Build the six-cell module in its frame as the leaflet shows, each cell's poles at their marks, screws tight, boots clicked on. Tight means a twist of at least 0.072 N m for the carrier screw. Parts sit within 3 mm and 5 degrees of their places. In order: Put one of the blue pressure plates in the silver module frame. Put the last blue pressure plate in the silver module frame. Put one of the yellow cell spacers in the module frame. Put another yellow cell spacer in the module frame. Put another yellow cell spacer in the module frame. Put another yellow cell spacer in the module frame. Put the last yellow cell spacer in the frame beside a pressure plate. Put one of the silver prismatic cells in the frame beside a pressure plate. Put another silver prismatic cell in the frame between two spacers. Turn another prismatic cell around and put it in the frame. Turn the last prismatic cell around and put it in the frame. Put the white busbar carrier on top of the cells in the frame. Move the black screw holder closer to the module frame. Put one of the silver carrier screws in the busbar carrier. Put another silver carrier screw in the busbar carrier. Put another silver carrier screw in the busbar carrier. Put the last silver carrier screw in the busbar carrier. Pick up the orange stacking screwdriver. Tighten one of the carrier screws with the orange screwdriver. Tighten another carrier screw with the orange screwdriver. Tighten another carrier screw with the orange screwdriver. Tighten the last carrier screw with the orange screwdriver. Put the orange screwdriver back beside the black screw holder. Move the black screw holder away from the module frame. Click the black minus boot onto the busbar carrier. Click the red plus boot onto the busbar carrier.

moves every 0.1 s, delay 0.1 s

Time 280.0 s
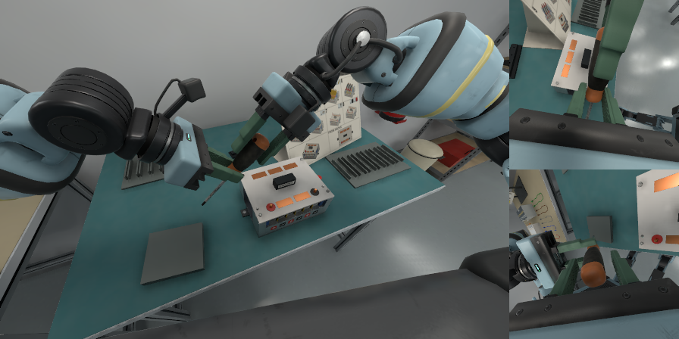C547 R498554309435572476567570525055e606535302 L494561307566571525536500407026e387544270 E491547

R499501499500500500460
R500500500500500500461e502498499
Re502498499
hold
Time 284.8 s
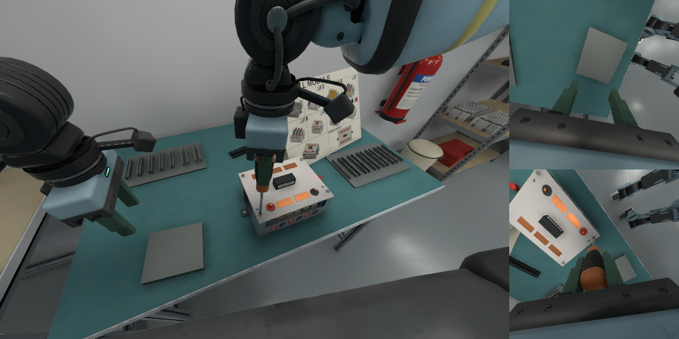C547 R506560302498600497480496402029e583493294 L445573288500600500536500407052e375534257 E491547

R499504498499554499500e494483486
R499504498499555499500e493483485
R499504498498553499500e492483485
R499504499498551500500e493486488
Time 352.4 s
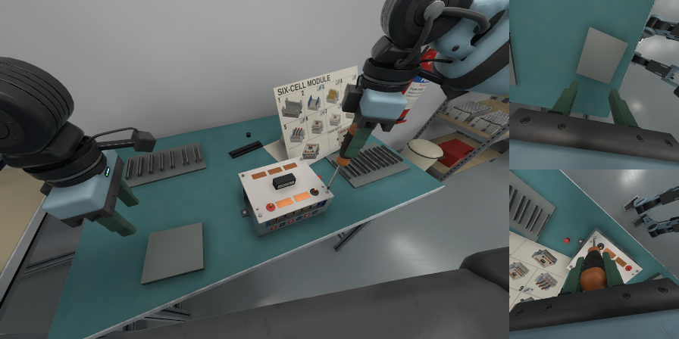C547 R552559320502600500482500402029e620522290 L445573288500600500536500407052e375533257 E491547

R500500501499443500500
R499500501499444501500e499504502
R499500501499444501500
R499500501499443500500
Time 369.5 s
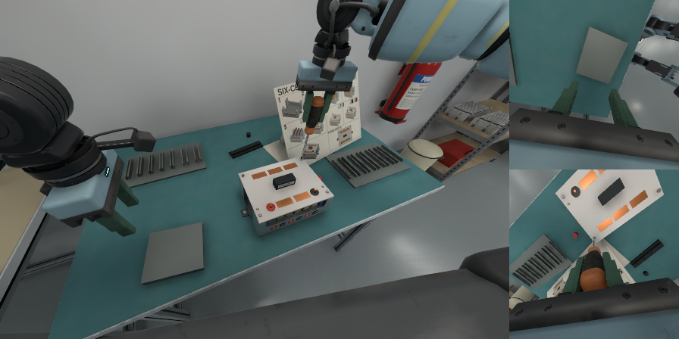C546 R540560351500600499401500516029e597513301 L445573288500600500536500407052e375533257 E491547

R499505501500558499500
R499505501500558499500
R500505501500557500500
R500505502500557500500e498492497
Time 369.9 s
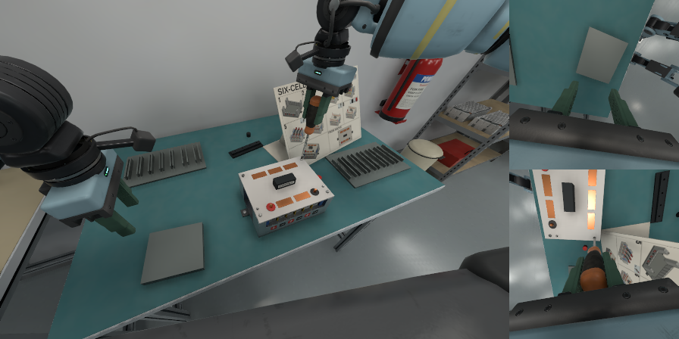C547 R539560351499600500449500586029e597511300 L445572288500600500536500407052e376533257 E491547

R500504502500553500500
R500499501500534499500
R500495501500508500500
R500494500500478500500
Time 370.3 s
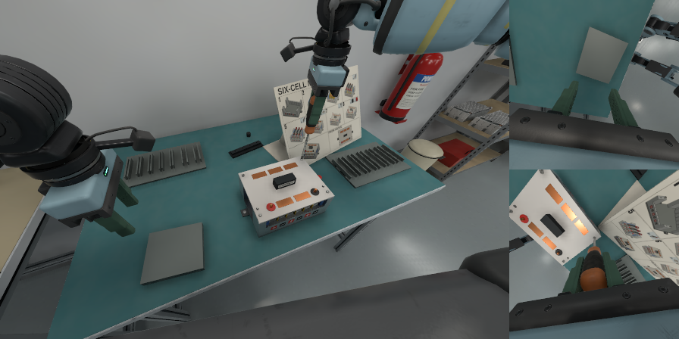C547 R539559351499600500507500600029e596507298 L445572288500600500536500407052e376533257 E491547

R500497499500455500500
R501500499500446500500
R501500499500444500500e502506502
R501500499500443500500
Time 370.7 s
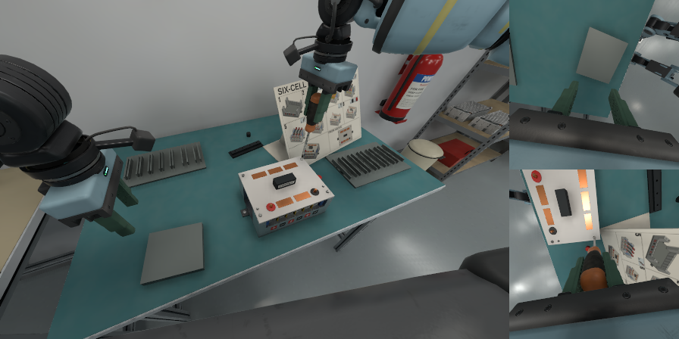C547 R539558351499600500444500583029e597509299 L445572288500600500536500407052e375533257 E491547

R501500499500443500500
R501500499500443500500
R501500500500443500500e500504502
R501500500500443500500
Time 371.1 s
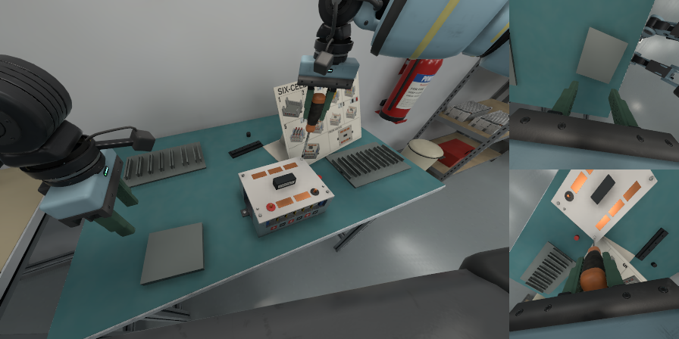C547 R540558350500600499401500510029e597513300 L445572288500600500536500407052e375533257 E491547

R501500500500443500500
R502500501500443500500
R501500501500443500500
R501500501499444500500e500503501
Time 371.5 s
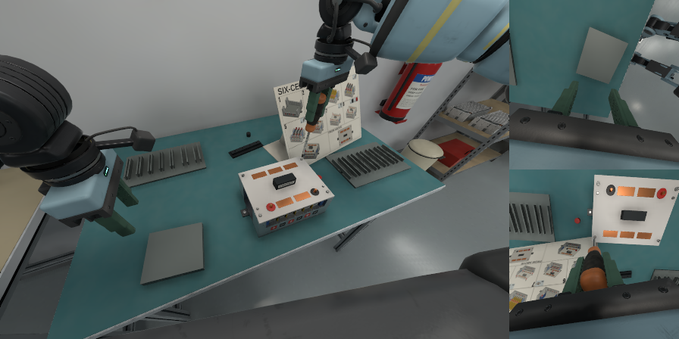C547 R540558351501600500428501431029e598515301 L445572288500600500536500407052e375533257 E491547

R501500501500443500500
R500500501500443500500
R500501501500443500500
R499500502500444500500e499504502
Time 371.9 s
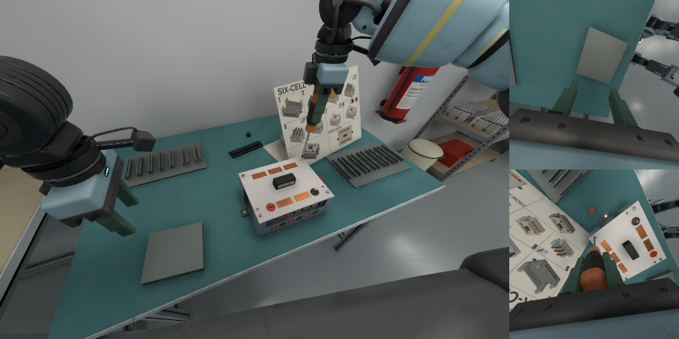C547 R541558351501600501506501400029e598518302 L445572288500600500536500407052e375533257 E491547

R499500501499444500500
R499500500499443500500
R499500501500443500500e501503500
R499499501500443500500
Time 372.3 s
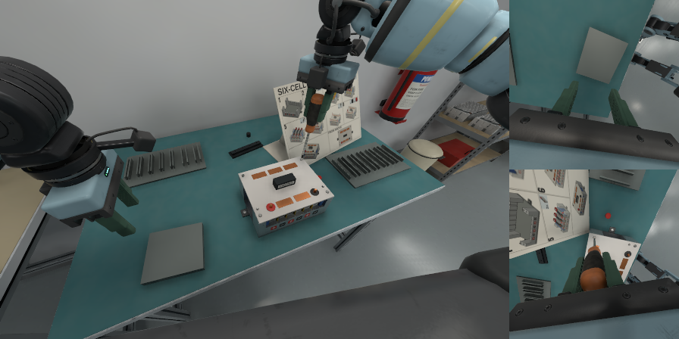C547 R540559352500600501580501440029e598520303 L445572288500600500536500407052e375533257 E491547

R499499500500447500500
R499500500500468500500
R500500500500489500500
R500500500500498500500
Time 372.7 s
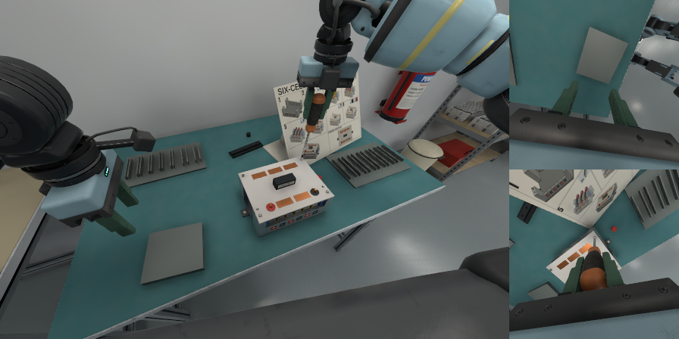C547 R540558352500600502600500497029e598521303 L445572288500600500536500407052e375533257 E491547

hold
hold
R500505500
R500509500500504500500
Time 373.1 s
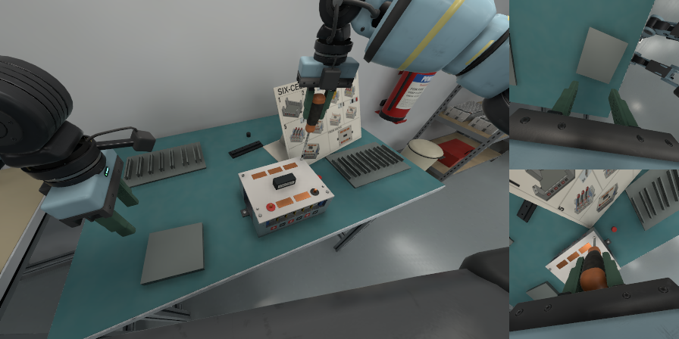C547 R540559352500600502600500497029e598522303 L445572288500600500536500407052e375533257 E491547

R501508500500524500500
R501505500500545500500e502497498
R501505500500555500500e500495499
R501505500500557500500e501498499
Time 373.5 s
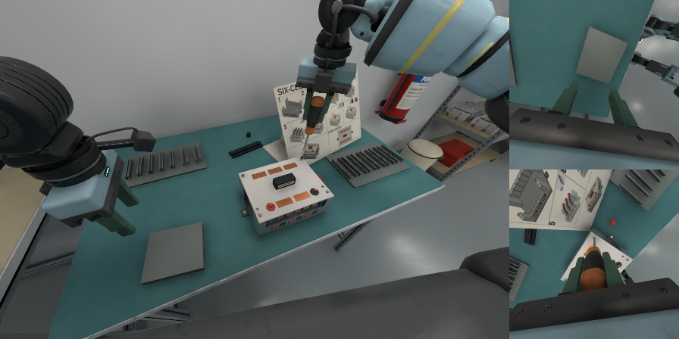C546 R540560352500600502588501453029e598522303 L445572288500600500536500407052e375533257 E491547

R501505500500557500500e500496499
R500505500500558500500
R500505500500558500500
R500505499500557500500
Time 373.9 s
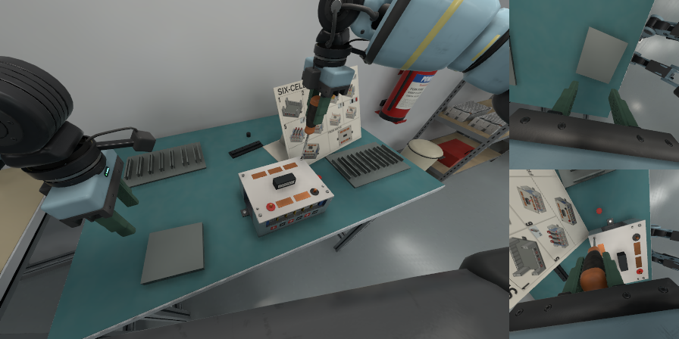C546 R540560351501600501521501402029e598519302 L445572288500600500536500407052e375533257 E491547

R500505499500557500500
R500505500500557500500
R499505500500557500500e501494497
R499505500501558499500
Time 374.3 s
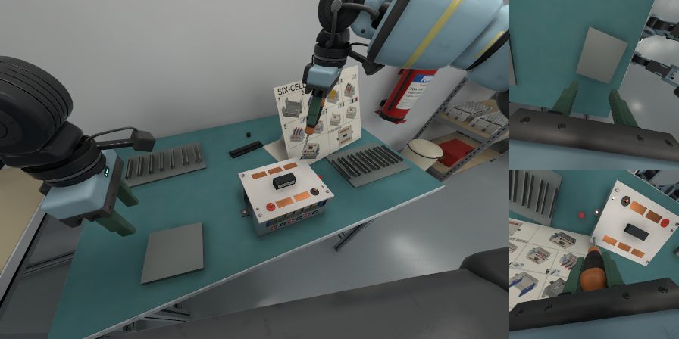C546 R540560351501600500431500427029e598517302 L445572288500600500536500407052e375533257 E491547

R499505500501557499500
R499505501500558500500
R499505501500558500500
R499505501501558499500e498492498
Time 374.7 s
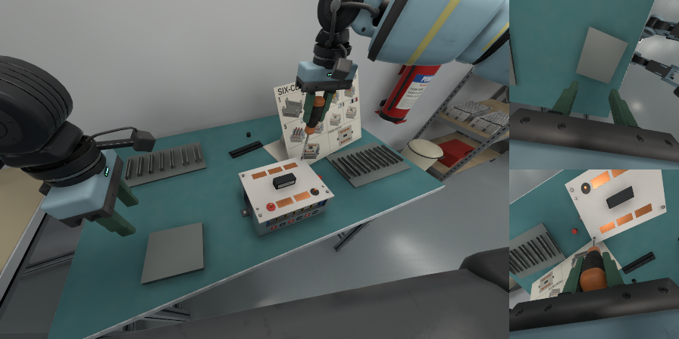C546 R540560351500600499400500495029e598515301 L445572288500600500536500407052e375533257 E491547

R499505501501557499500
R499505502500557500500
R500505502500558500500
R500505502500557499500
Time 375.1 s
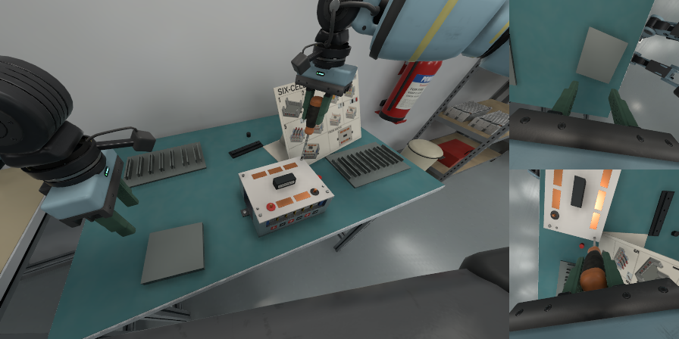C546 R539560351499600499431500573029e597512300 L445572288500600500536500407052e376533257 E491547

R499505502500557499500e498492497
R500504502500553499500
R500500501500534500500
R501495501500509500500
